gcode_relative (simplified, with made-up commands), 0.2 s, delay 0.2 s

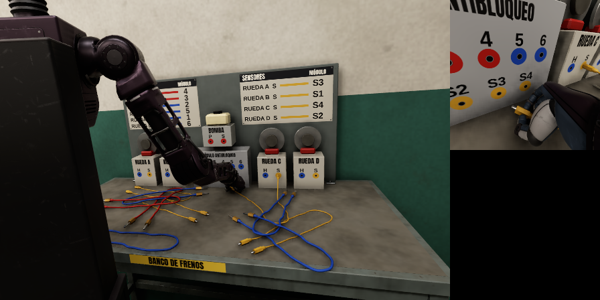R 462 -451 2, 54 23 -81, 40 -92 0, 3, tips 15 27 90, 15 48 92, 5 38 53, -9 36 47, -18 35 43. Base. Camera -575 -319 423, 97 -11 -22, -13 -99 -7

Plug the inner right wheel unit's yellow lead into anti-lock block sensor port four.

G91 G1 X-3.2 Y0.7 Z9.6 A0.0 B0.0 C0.0 S0.0
